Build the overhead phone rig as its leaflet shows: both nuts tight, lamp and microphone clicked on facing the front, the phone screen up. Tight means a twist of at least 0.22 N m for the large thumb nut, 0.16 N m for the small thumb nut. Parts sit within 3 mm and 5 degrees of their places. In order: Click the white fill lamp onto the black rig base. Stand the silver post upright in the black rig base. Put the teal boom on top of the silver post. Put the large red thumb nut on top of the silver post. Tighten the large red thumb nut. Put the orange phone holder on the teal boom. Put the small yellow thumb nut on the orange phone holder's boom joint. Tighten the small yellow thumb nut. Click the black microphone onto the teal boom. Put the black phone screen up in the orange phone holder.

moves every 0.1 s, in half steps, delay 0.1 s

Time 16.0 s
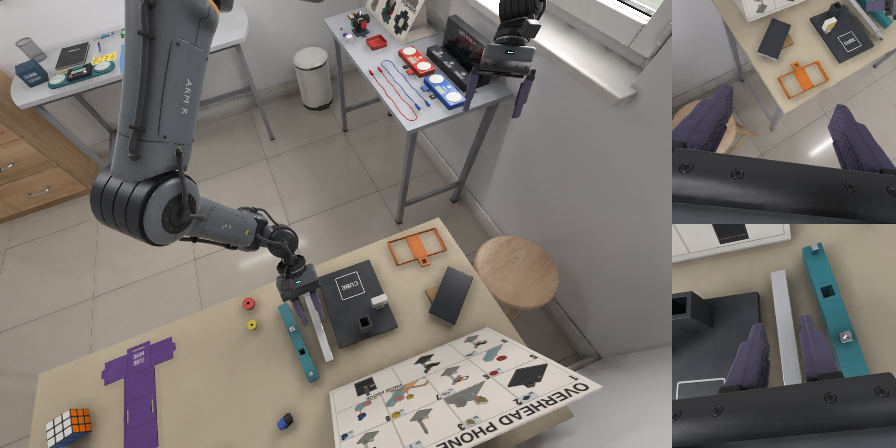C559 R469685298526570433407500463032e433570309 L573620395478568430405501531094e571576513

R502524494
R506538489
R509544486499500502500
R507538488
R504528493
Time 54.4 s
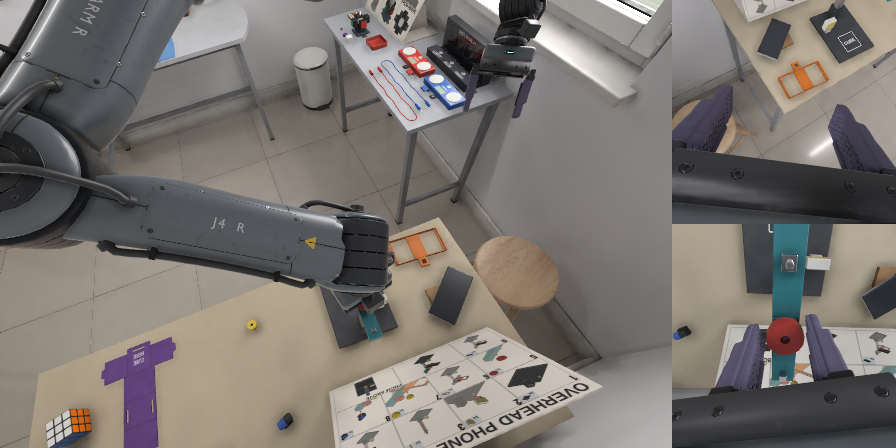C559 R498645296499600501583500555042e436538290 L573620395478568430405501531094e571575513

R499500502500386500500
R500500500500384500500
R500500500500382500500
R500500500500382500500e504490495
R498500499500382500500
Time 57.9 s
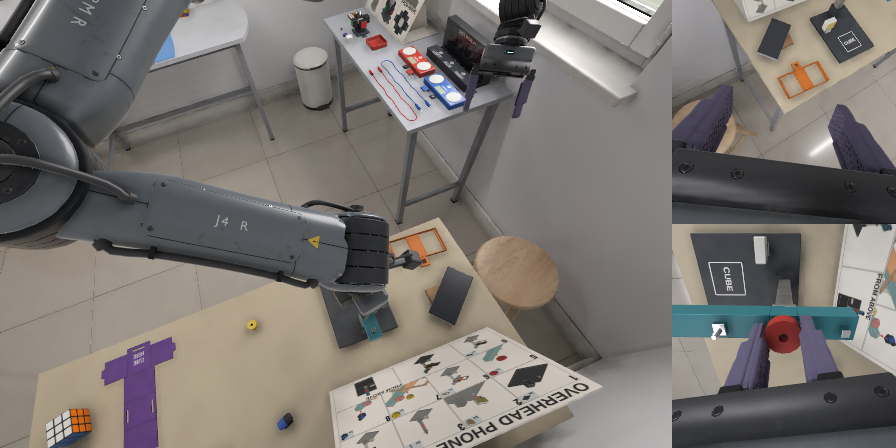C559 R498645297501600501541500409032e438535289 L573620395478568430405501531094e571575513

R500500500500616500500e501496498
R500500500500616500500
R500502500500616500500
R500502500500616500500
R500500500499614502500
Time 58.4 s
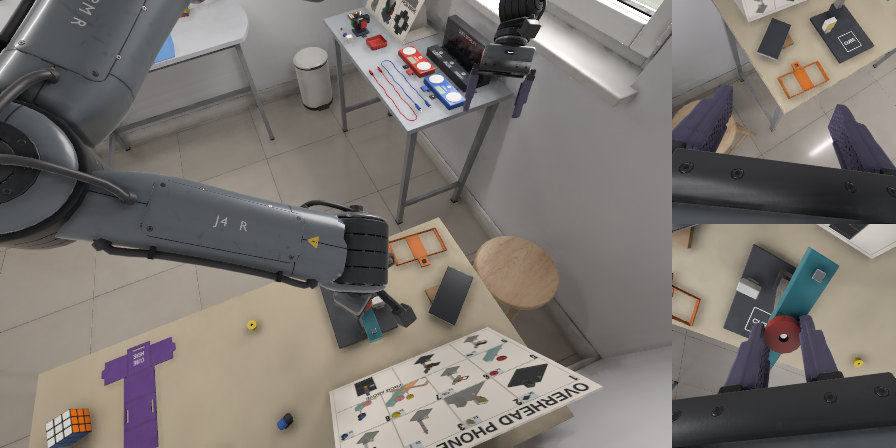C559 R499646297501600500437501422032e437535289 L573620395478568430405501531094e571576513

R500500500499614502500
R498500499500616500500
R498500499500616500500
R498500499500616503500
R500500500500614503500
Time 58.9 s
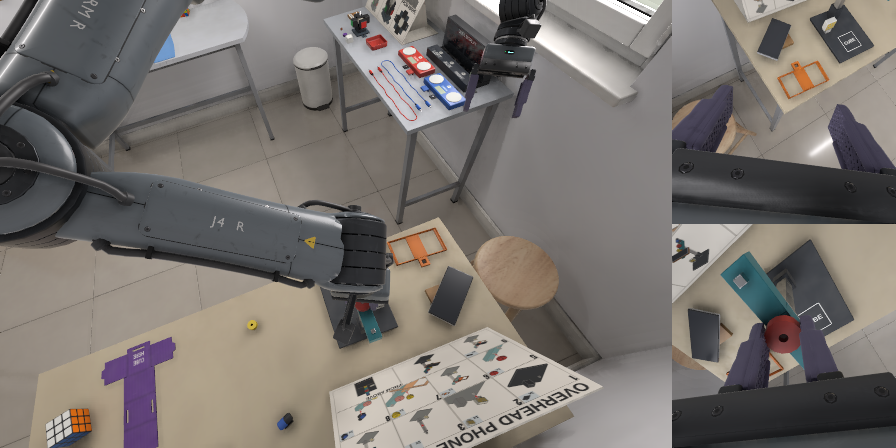C559 R500646296501600499402501521032e436536290 L573620395478568430405501531094e571576513

R498500499500614500500
R498500499500616500500
R498500499500616500500e503500500
R497500500500616500500
R497500500500616500500
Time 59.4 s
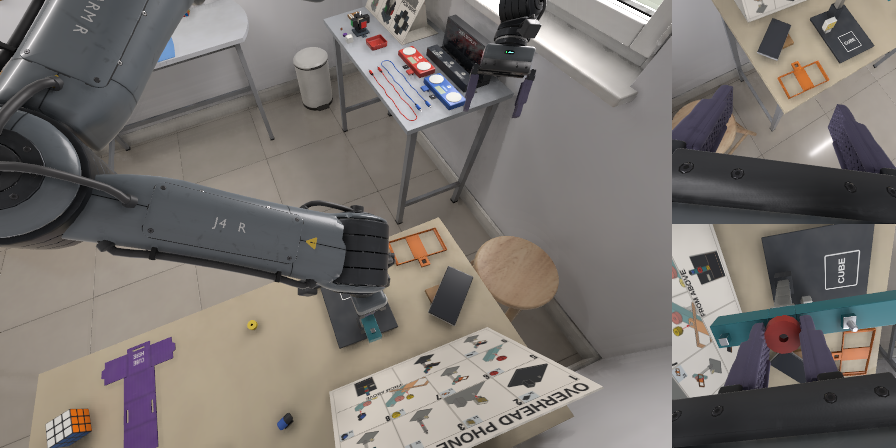C559 R499646296499600499474500597031e436537290 L573620395478568430405501531094e571575513

R497498500500616500500
R497500500502614501500
R497500500502614501500
R499500502500616500500
R499500502500608500514
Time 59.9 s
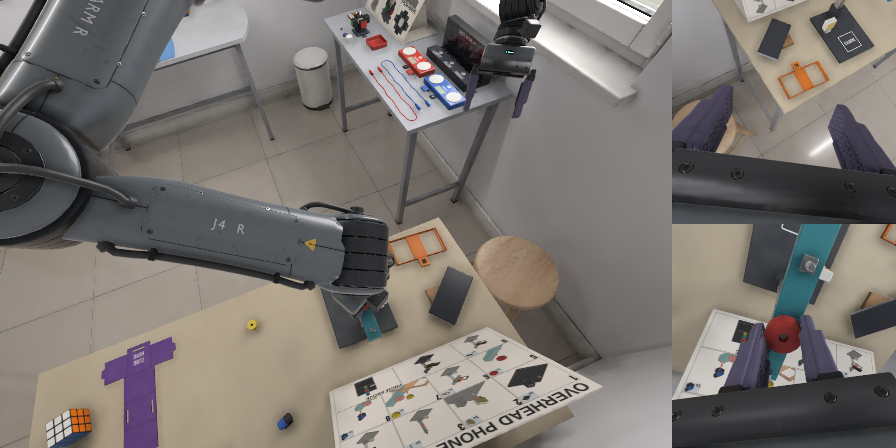C559 R498646296499600501574500567031e436538290 L573620395478568430405501531094e571575513

R499500502500566500510
hold
hold
hold
R503498500500500500500
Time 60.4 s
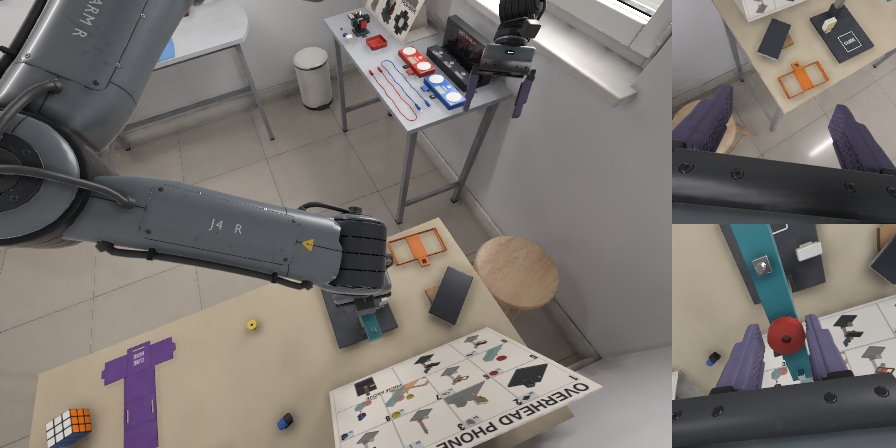C559 R498646296500600501598500521041e435538291 L573620395478568430405501531094e571575513

R503500500500492500500
R500500500500450500500
R500500500500406500500e508494496
R501500498500386500500
R501500498500382500500
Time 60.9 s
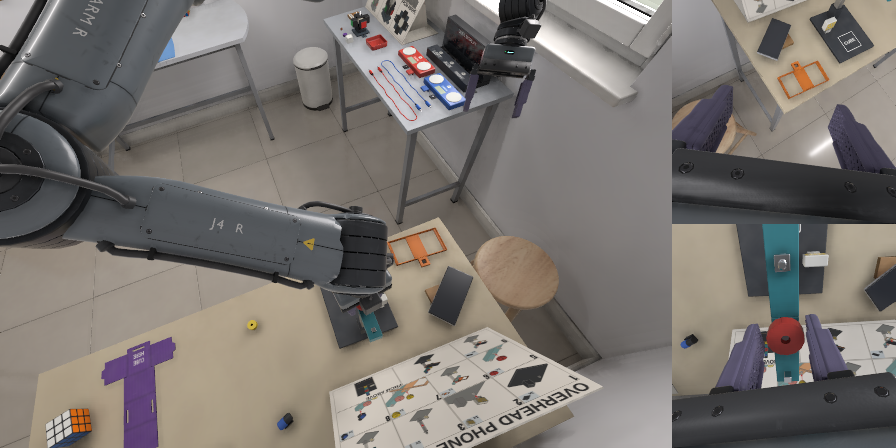C559 R498646296499600501583500555041e436537290 L573620395478568430405501531094e571576513

R497502500499384502500
R499502502500384500500
R499500502500382500500
R498498499500382500500
R500498500500382500500
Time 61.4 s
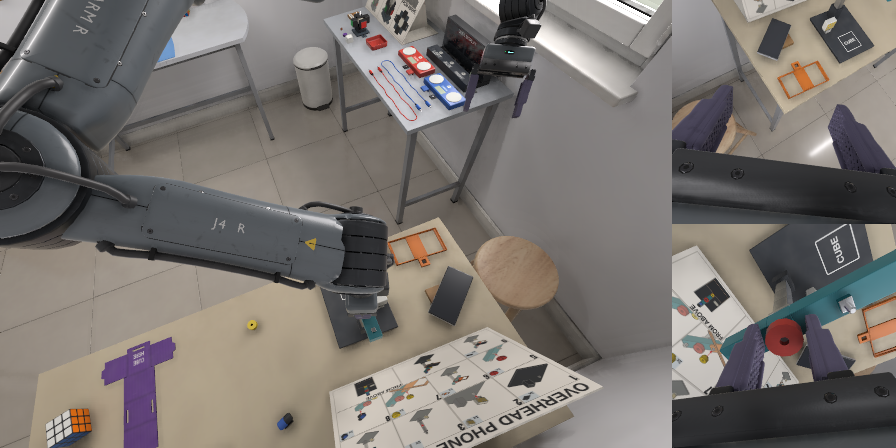C559 R499646296499600500486500599041e436537290 L573620395478568430405501531094e571576513

R501498498500382500500
R501500498500384500500
R500500500500384500500e505492497
R500500503500382500500
R500498500498382499500
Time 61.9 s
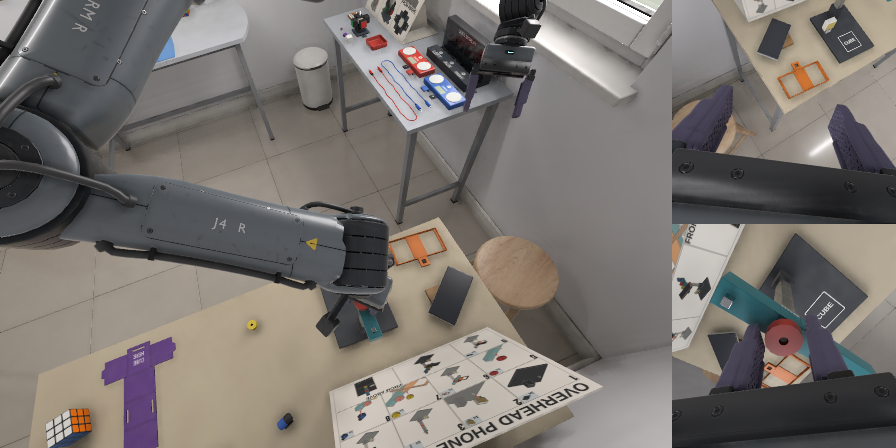C559 R499646296499600499405500531041e437536289 L573620395478568430405501531094e571575513

R499500502500382500500
R500500500500384500500
R501500498500384500500
R500500500500382500500
R500502500500382500500
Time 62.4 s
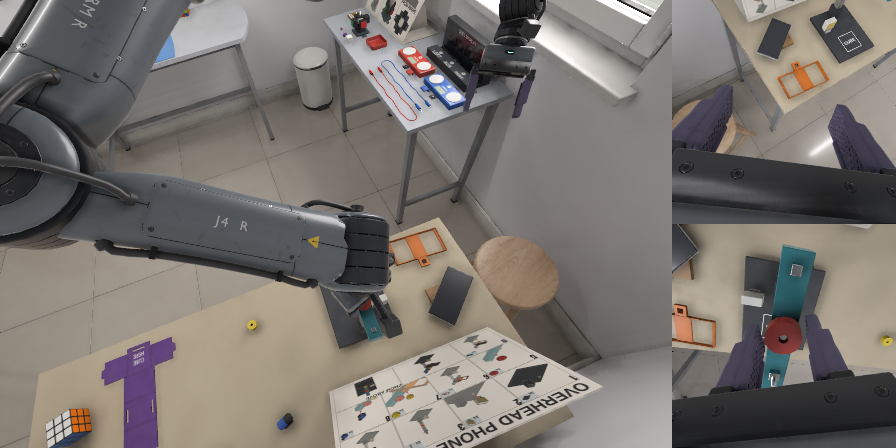C559 R499645297501600499431500427041e437535289 L573620395478568430405501531094e571575513

R500502500500392500500
R500500500500434500500
R500498500500476500500
hold
R500500500
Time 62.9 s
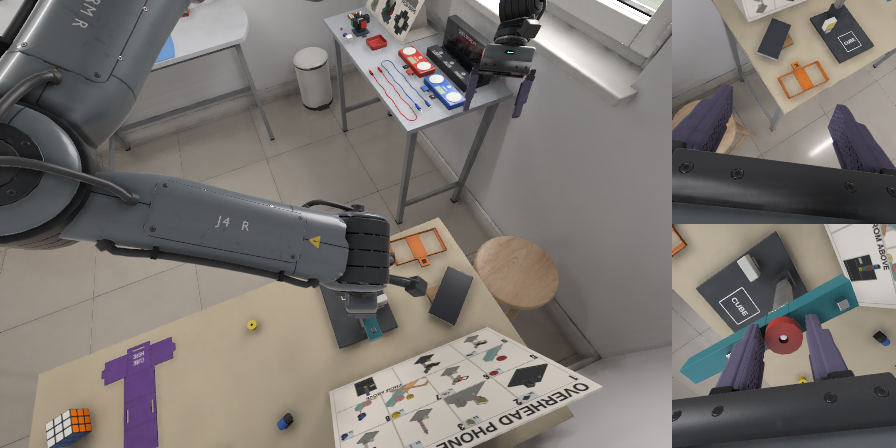C559 R499646297501600500500500400041e438535289 L573620395478568430405501531094e571575513

R500500500500494500500
R500500500500454500500
R501500498500412500500
R501500498500396500500
R500502500500392500500e505494497
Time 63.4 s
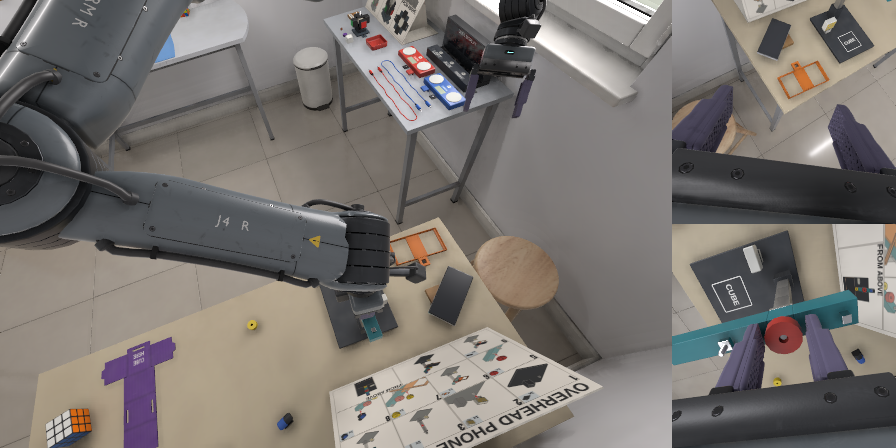C559 R499646297501600500534500406041e438535289 L573620395478568430405501531094e571575513

R499500502500390500500
R500498500500398500460
R500500500502438501460
R500502500502478501460
R500500500500496500465
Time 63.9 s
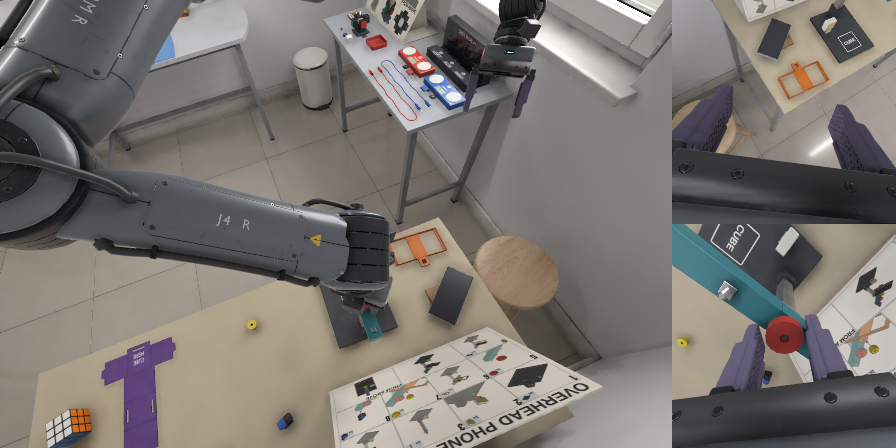C559 R498646297500600501594500467035e439534288 L573620395478568430405501531094e571576513

R500500500500508500500
R500500500500550500500
R499500502500594500500
R499500502500614500500
R500500500500616500500
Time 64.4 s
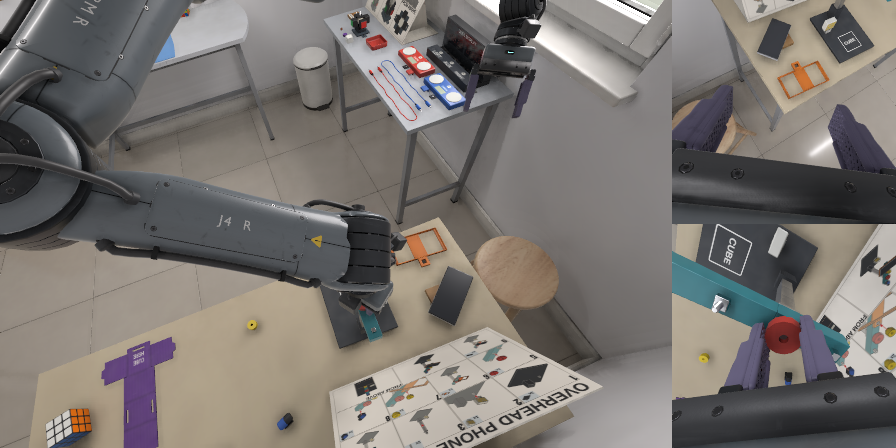C559 R498646297501600501577500437031e438534289 L573620395478568430405501531094e571576513

R500500500500616500500
R500500500500616500500
R498500499500616500500
R498500499500616500500
R500500500500616500500e503498500
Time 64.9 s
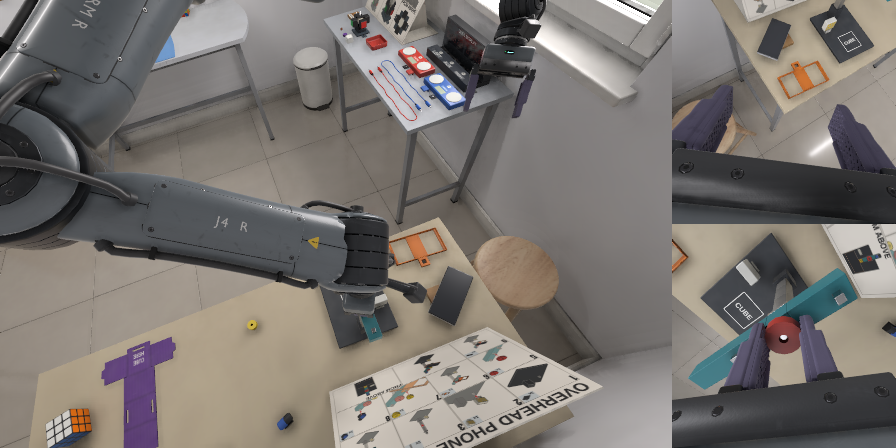C559 R499646297502600500477500403031e437535289 L573620395478568430405501531094e571576513

R500500500499616502500
R501500498500616500500
R498500499500616500500
R498500499500616500500
R498500499500616500500
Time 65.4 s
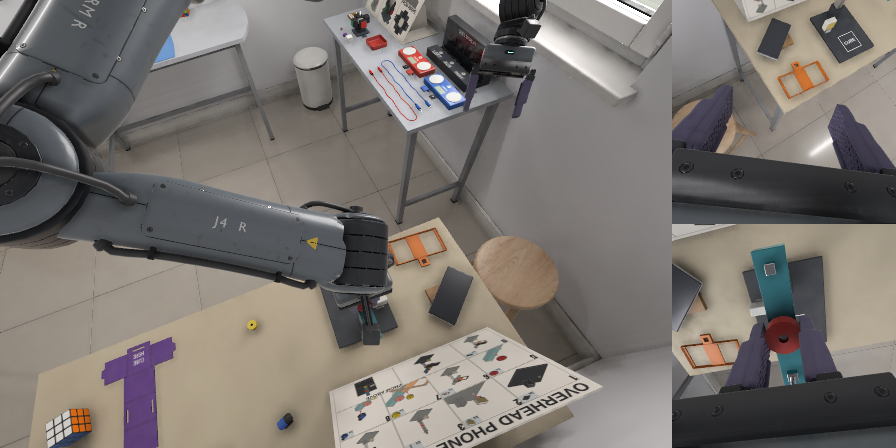C559 R499646297501600499403500477030e437535289 L573620395478568430405501531094e571575513

R498500499499616502500
R500500500499616502500
R498500499500616500500
R498502499500616500500
R500502500500616503500e504502498
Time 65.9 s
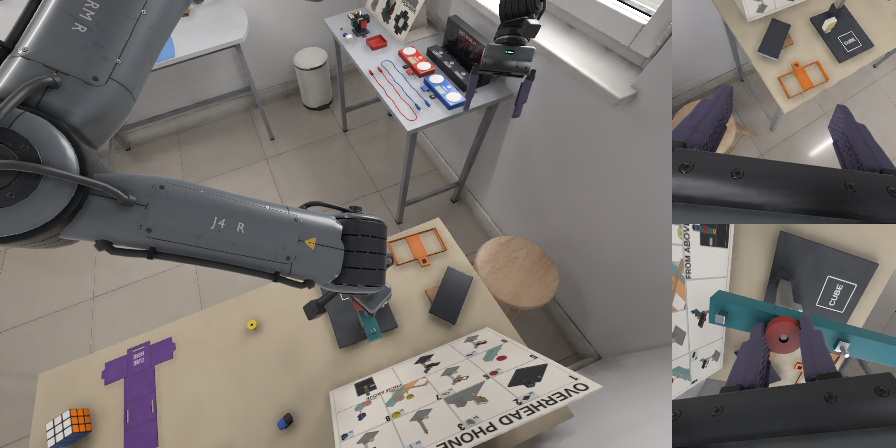C559 R499646296500600499436500577030e436536290 L573620395478568430405501531094e571575513

R500502500500616503500
R498502499500616500500
R497500500500612500500
R498500499500592500500
R500500500502572501500
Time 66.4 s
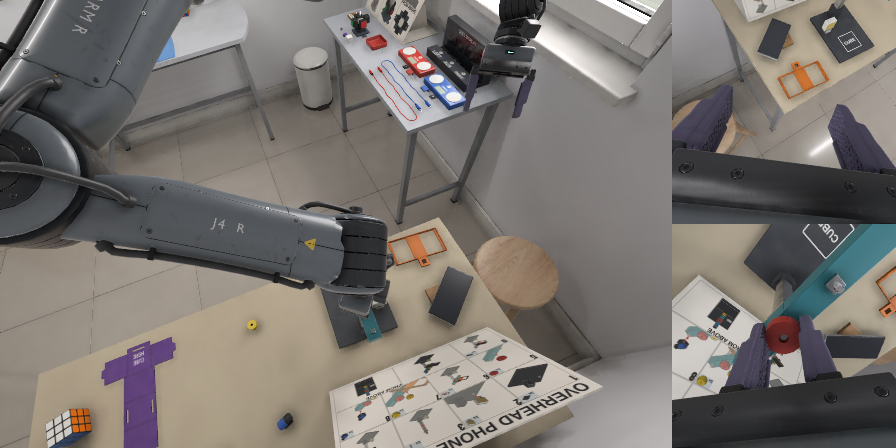C559 R499646296499600500539500592030e436537290 L573620395478568430405501531094e571575513

R500500500502562501500
R497500500500556500500
R497500500500536500500
R497500500500516500500
hold
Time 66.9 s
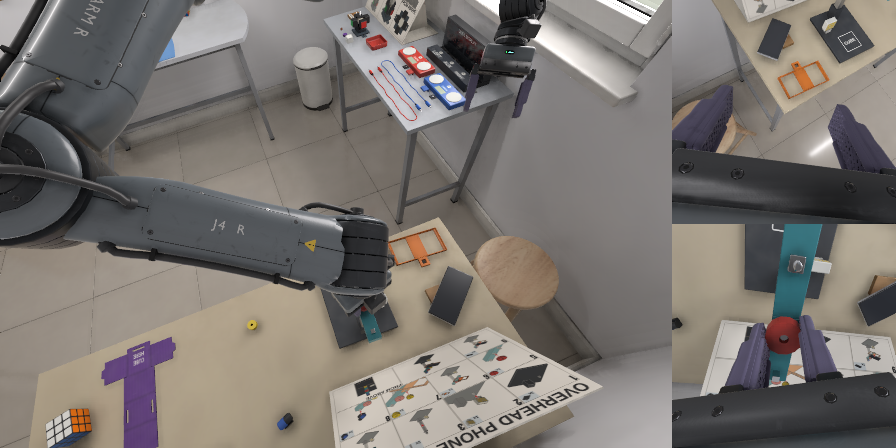C559 R498646296499600501579500561031e436538290 L573620395478568430405501531094e571575513

hold
R498500499500528500500
R498500499500554500500
R498502499499562502500
R500502500499558502500
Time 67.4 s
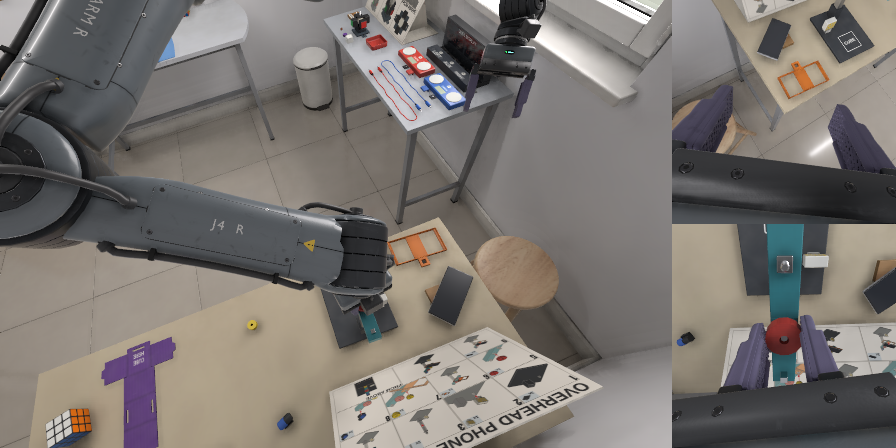C559 R498646296500600501590500544033e436538290 L573620396478568430405501531094e571575513

R500502500500536500500
hold
R498500499500504500500
hold
hold
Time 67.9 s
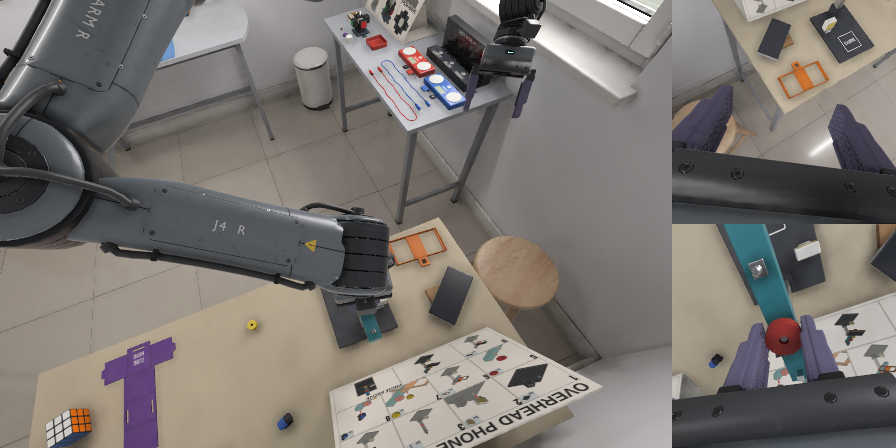C559 R498646296500600501598500518033e436538291 L573620395478568430405501531094e571575513

R498500499500500500514
R498500499500500500513
hold
hold
hold
hold
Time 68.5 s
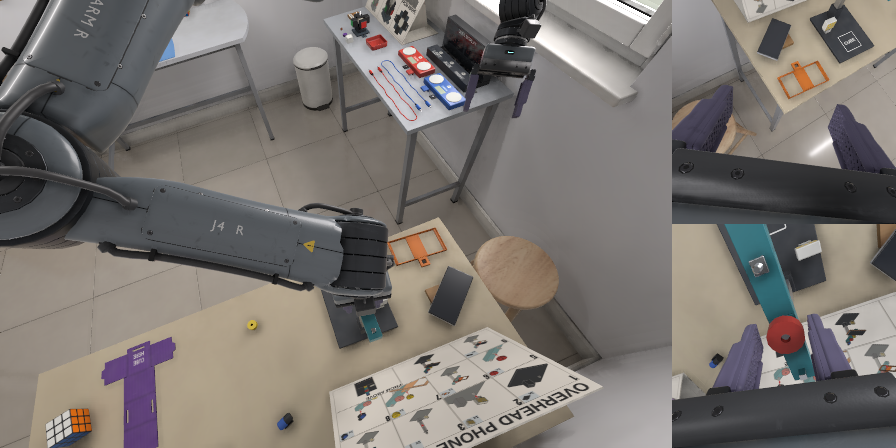C559 R498646296500600501598500518046e435538291 L573620395478568430405501531094e571575513

R502496501
R503474503
R506454505500496500500
R525456526497476500500e515496494
R547474550494450501503e536522494
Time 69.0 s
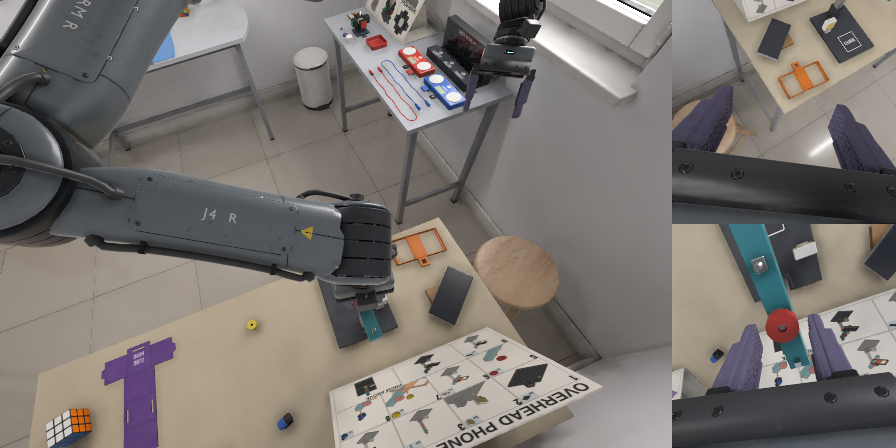C559 R499639297500600501598500521046e435536290 L573620395478568430405501531094e571575513

R553502555493430499500e547538497
R544526547492418501500
R535538542492412504500
R535544539492412504496
R535548537489412504500
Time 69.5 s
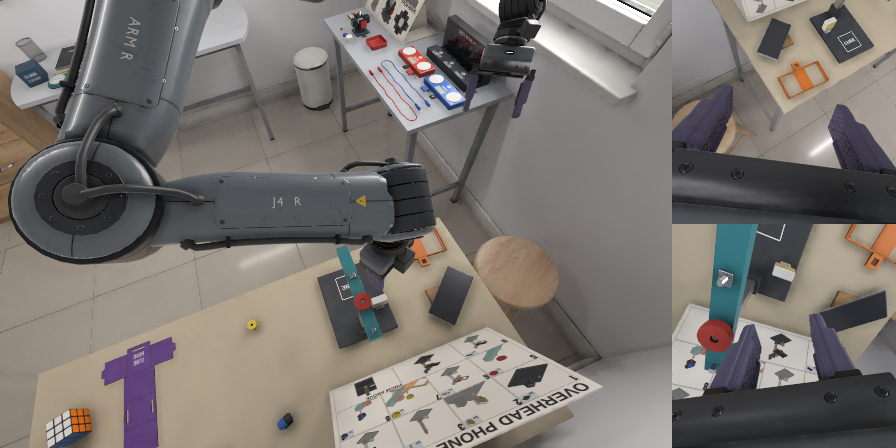C559 R512643310501600494559504581049e446546290 L573620395478568430405501531094e571576513

R536548532488412505500
R536548532488412508506
R534548531490412510514e549532512
R531548531490412510500e549524512
R531546528487412510500
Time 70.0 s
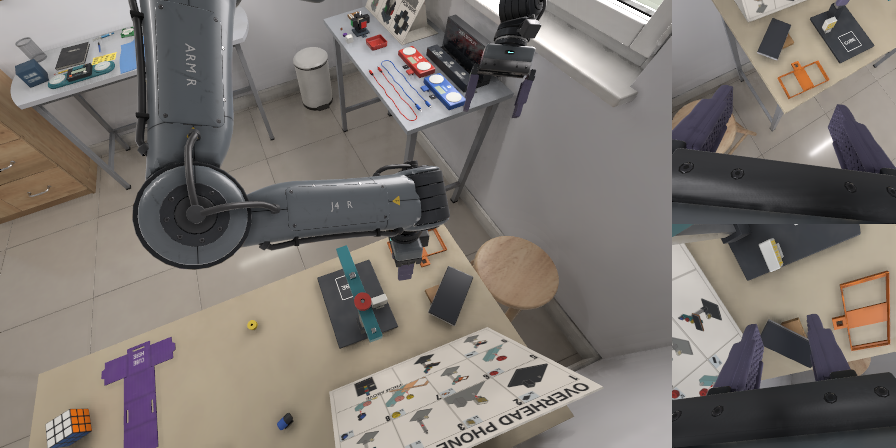C559 R522657319503599485478515596044e459557294 L573620395478568430405501531094e571576513

R530546530487414513500
R531544531487414515486
R533544532487412515500
R532544534486412517500e565516522
R530544533486414517500e572512526
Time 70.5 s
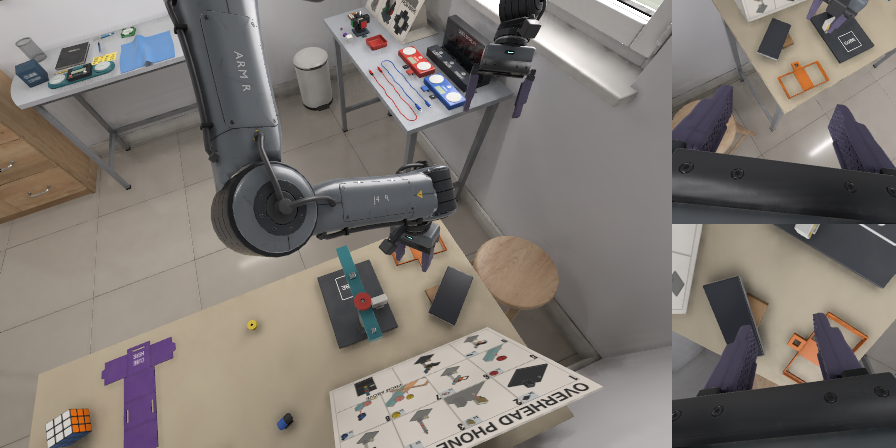C559 R531670328506597476412516545048e474564299 L573620395478568430405501531094e571576513

R535546529485416518500
R540552536486422520500
R544556541489432517500
R536554532494456511500
R522546518496482505500
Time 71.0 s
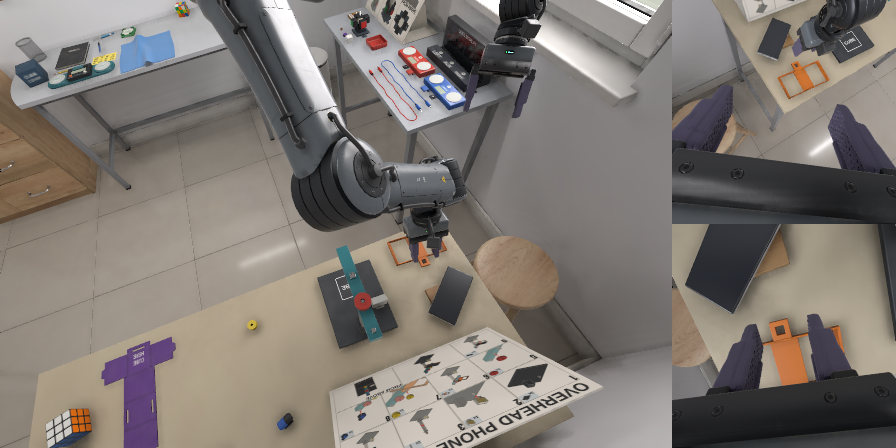C559 R542684338509595470403501475045e495569310 L573620396478568430405501531094e571576513

R509526508
hold
hold
hold
R502508501
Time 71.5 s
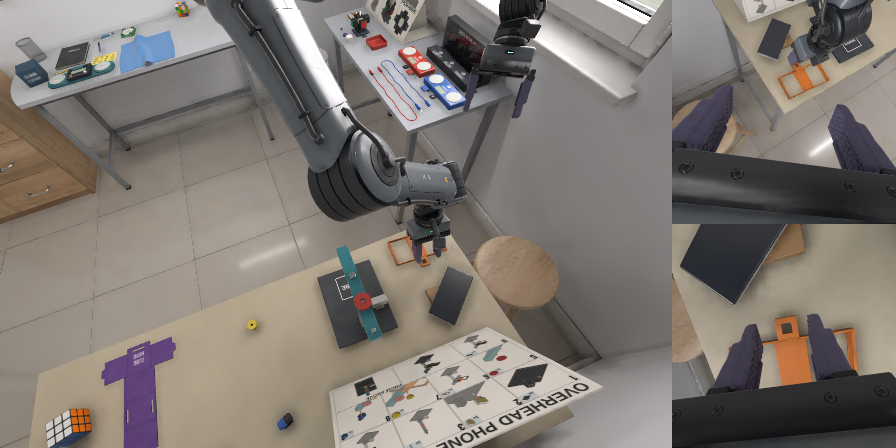C559 R544689339509595469404500471045e499572316 L573620395478568430405501531094e571576513

R501520498
R500534497
R501542496500498500500
R500536497
R500524500
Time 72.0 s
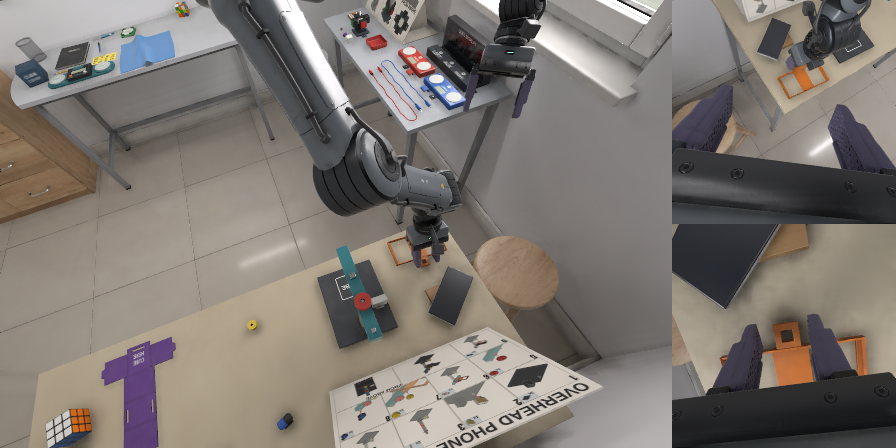C559 R544697339509595469405500470045e500574319 L573620395478568430405501531094e571576513

hold
R500502500
hold
R498500499500500500460
R500500500500500500460
R500500500500500500460
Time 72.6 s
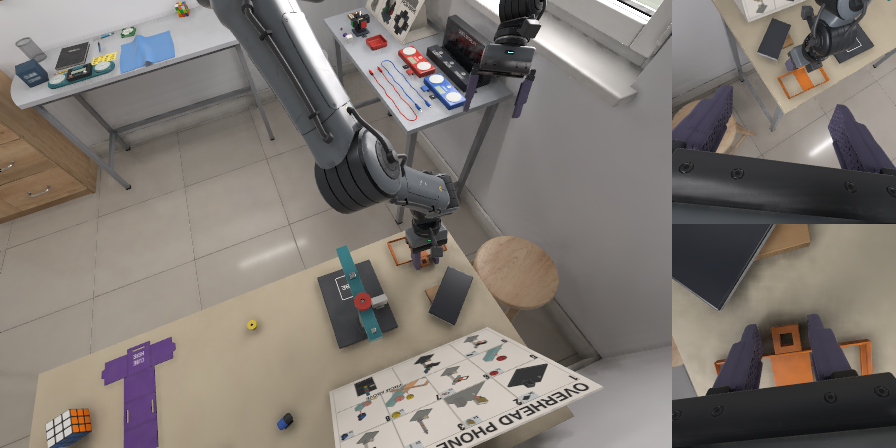C559 R544699339510595469405500470045e500576321 L573620395478568430405501531094e571576513

hold
hold
R500500500500500500466
hold
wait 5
R498480499
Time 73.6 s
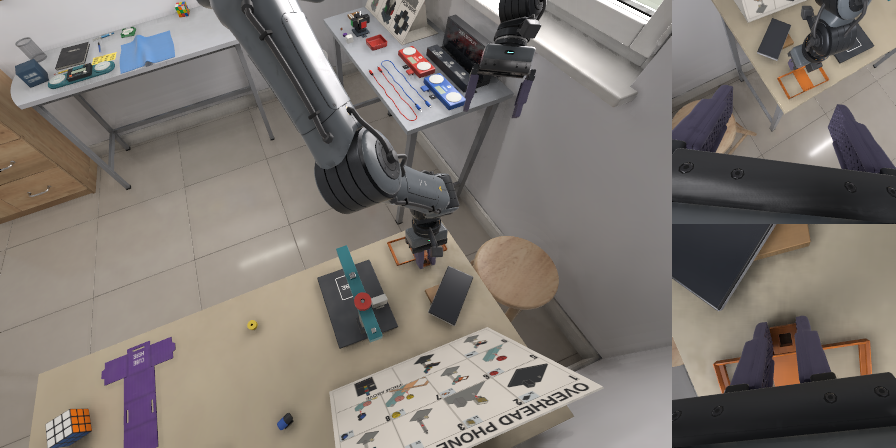C559 R544699339510595469405500470025e500576321 L573620395478568430405501531094e571576513

R497454495e497474469
R489426488
R477404486
R468394482
R466394475
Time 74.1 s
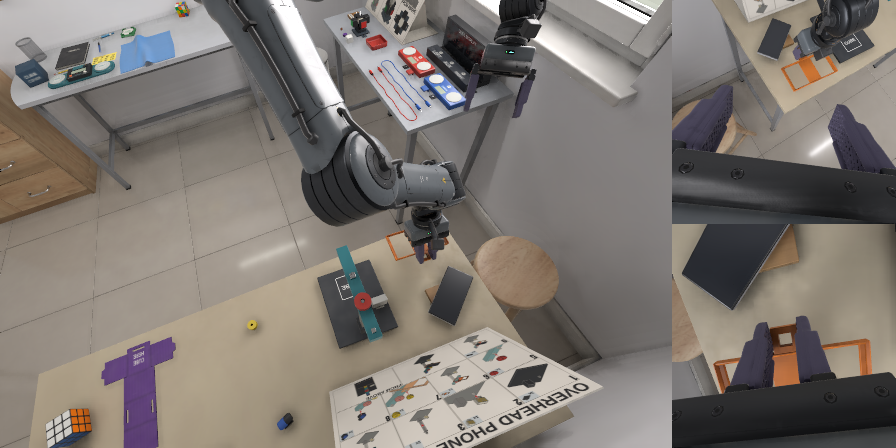C559 R541684337510595469405500470025e496568311 L573620395478568430405501531094e571575513

R460394470e459446443
R452394468
R444400464500498500500
R437406460
R429414457
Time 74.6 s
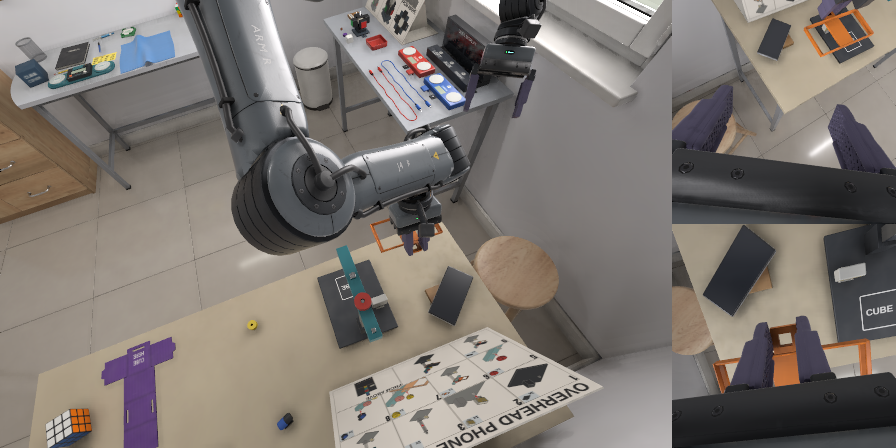C559 R529654329511595470405501469025e482553295 L573620395478568430405501531094e571575513

R423422455500500503500
R414434450
R410450446
R410474446500498500500
R420498449
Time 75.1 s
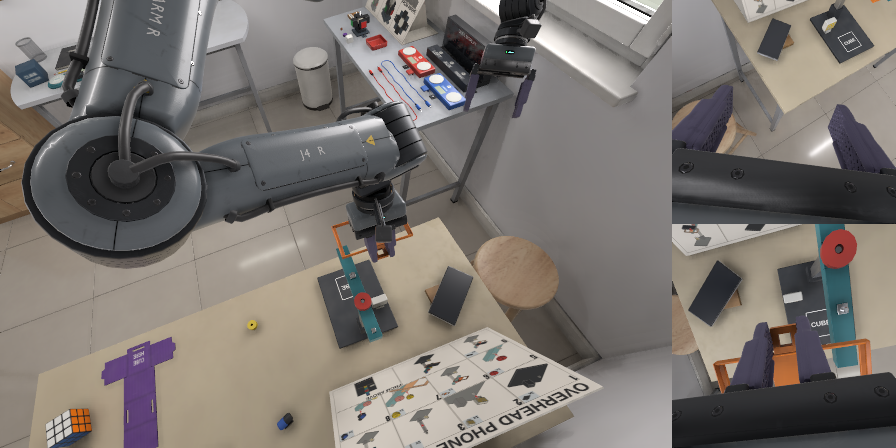C559 R508634316510595470405500469025e454537286 L573620395478568430405501531094e571575513

R447518467
R477528486
R495520496
hold
hold
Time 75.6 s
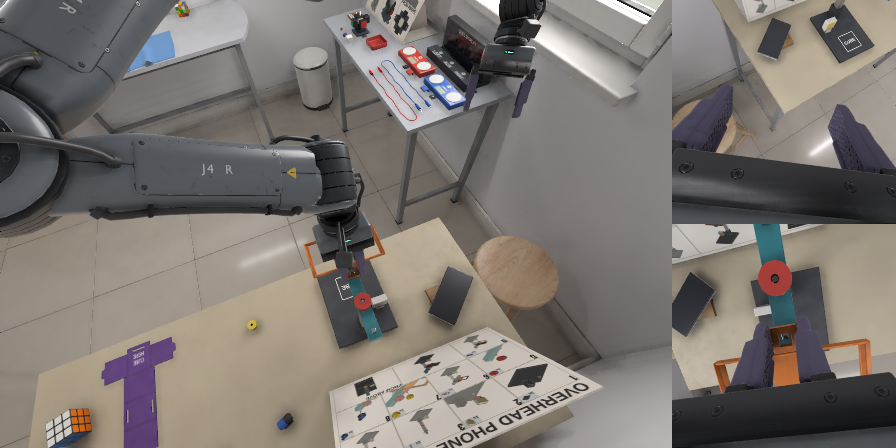C559 R496638309511595470405500468025e435530289 L573620396478568430405501531094e571575513

hold
R502514504
R502526504499498502500
R500528503
R500526503
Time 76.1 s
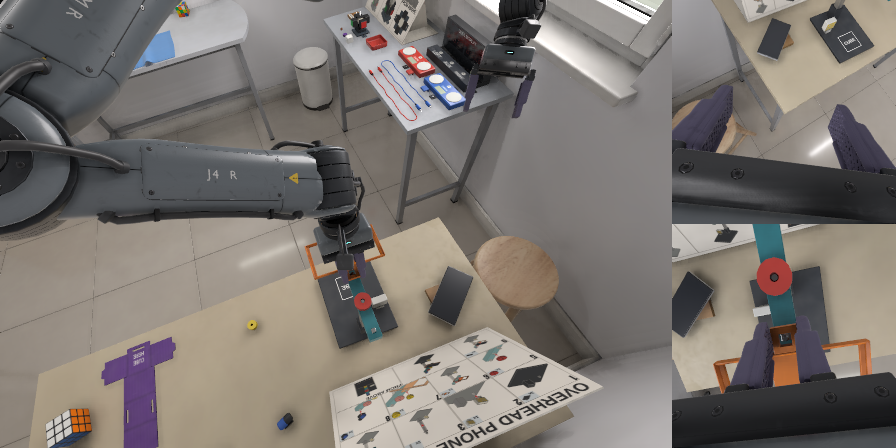C559 R496641309510595469405500467025e437531289 L573620395478568430405501531094e571575513

R499522502
R502516501
R502508501
hold
hold
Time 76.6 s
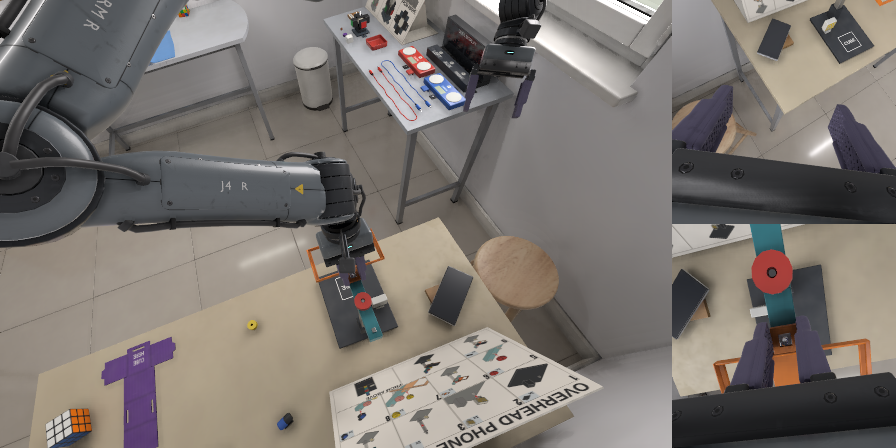C559 R496645309510595469406499467025e438534289 L573620395478568430405501531094e571575513

R500506500500500500515
R500506500500500500513
hold
hold
hold
hold
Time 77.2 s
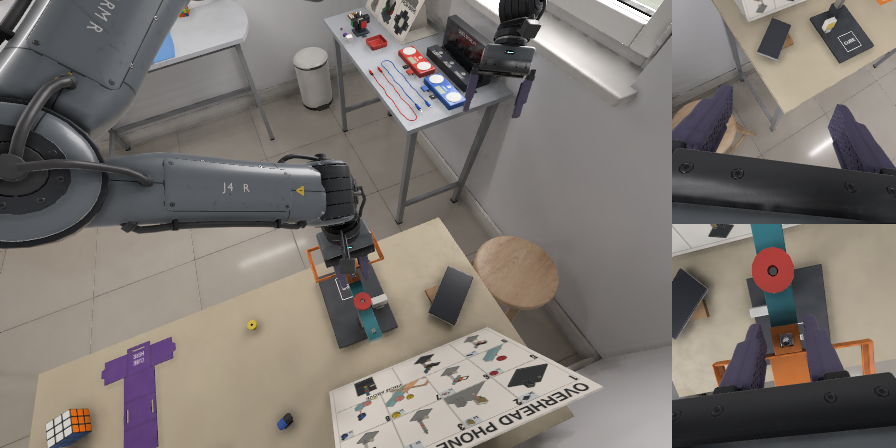C559 R496646309510595469406499467038e439534288 L573620395478568430405501531094e571575513

R499486502
R495464506
R467452502502496501506
R425454490503486505500
R393474482505474509500
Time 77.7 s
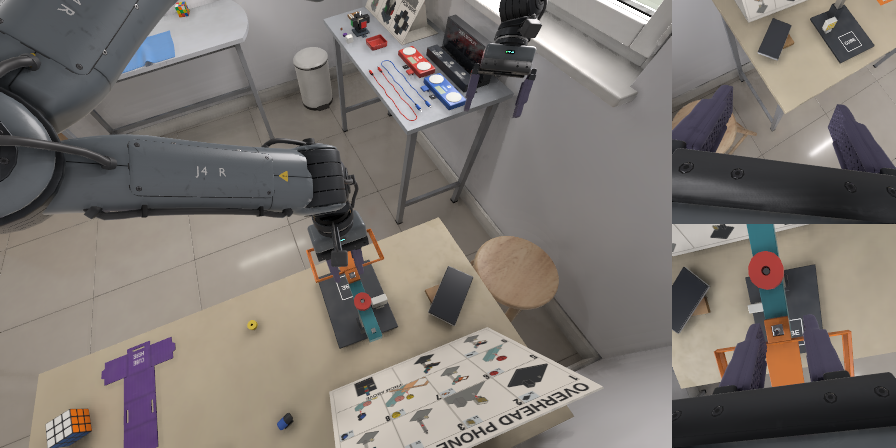C559 R491638310510595470407499464038e434530289 L574620395478568430405501531094e571575513

R384504480507464514500
R389526481507456514500e429446542
R392536483510452513500e451458534
R395546483510452513500e473474520
R400560480510452513500e495496503
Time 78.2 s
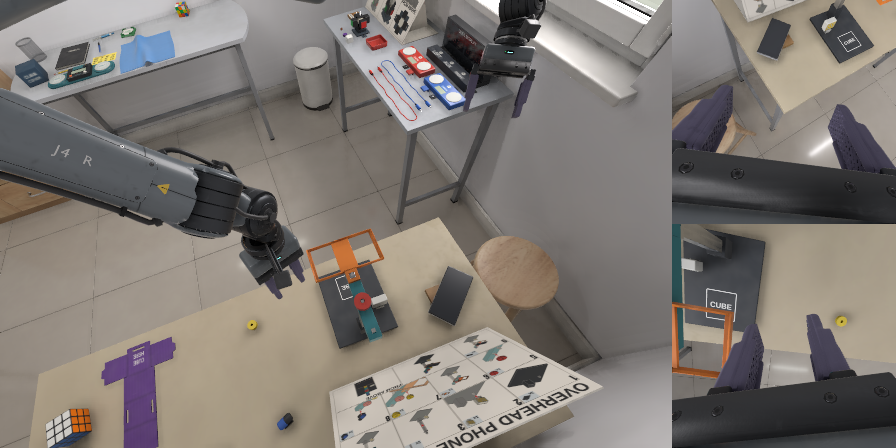C559 R460642305507598481427492432044e411513300 L573620395478568430405501531094e571576513

R409574482511452512500
R415584487511452509500
R422592487511452509500
R431598489511452509500
R442602491511456506500
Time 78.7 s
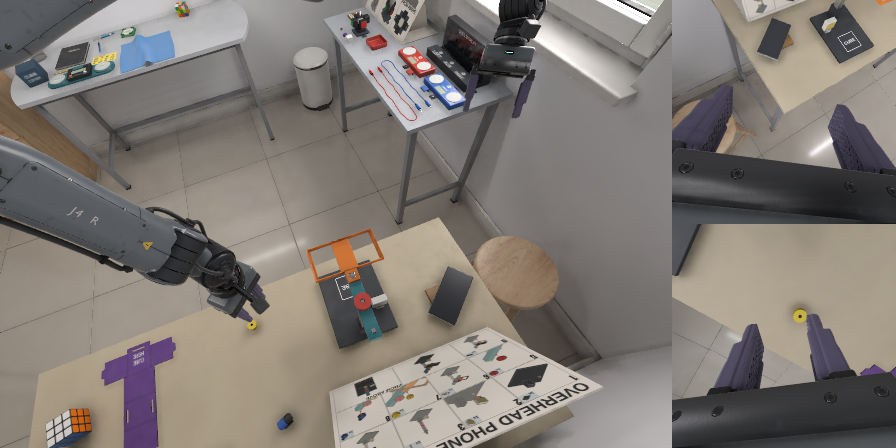C559 R435665300503600493466495406044e416519297 L573620395478568430405501531094e571576513

R451604490509464505500e549594491
R462592492506476502500
R476570498503488503500
R491542495
R497518497
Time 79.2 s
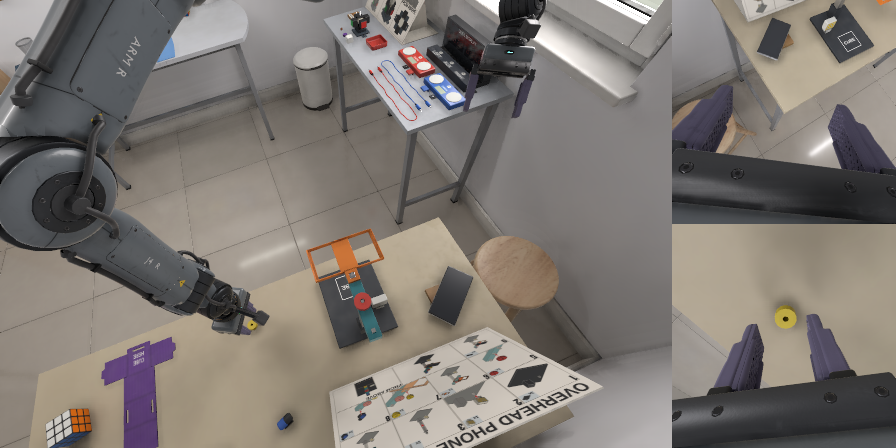C559 R425689299501600501490501400044e429543295 L573620395478568430405501531094e571576513

hold
hold
hold
R500506500
R500516500
R502528501
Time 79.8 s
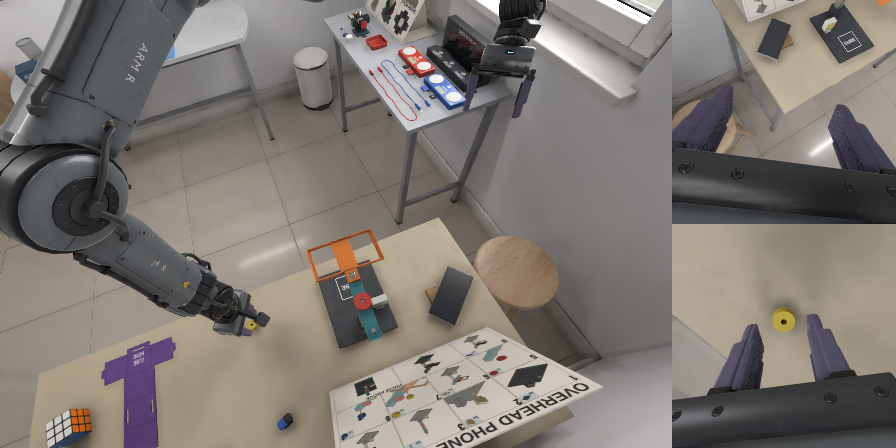C559 R425691298501600500490500401044e430545295 L573620395478568430405501531094e571576513

R502536501
R500532503
R499522502
hold
R500502500
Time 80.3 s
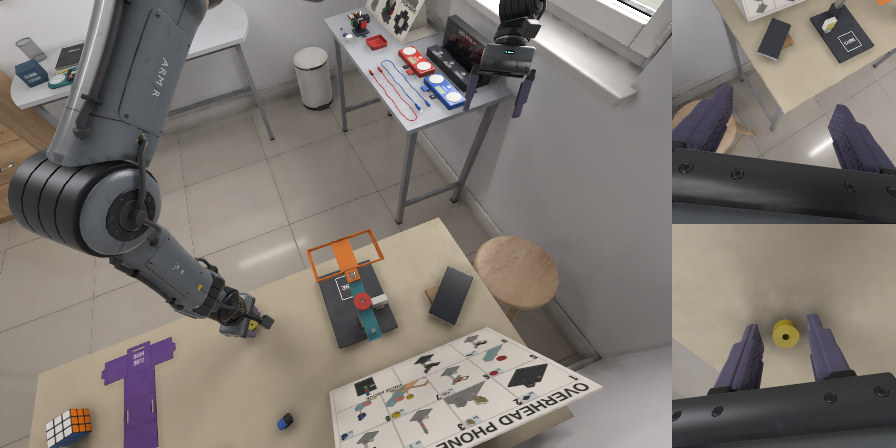C559 R425699299501600500490500401044e433553298 L573620395478568430405501531094e571576513

R500500500498500499460
R499500502500500500460
R499500502500500500460
hold
R500500500
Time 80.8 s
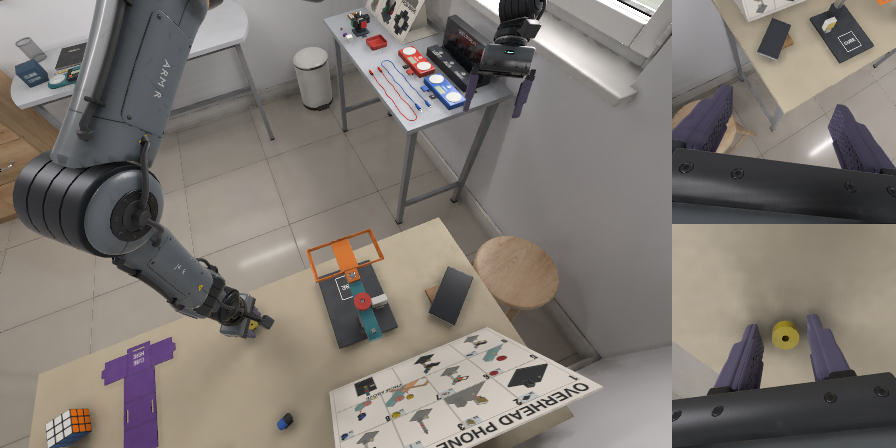C559 R425699299501600500490500401044e433554298 L573620395478568430405501531094e571576513

R500500500500500500468
hold
hold
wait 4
R504478498
R511456493500498500500
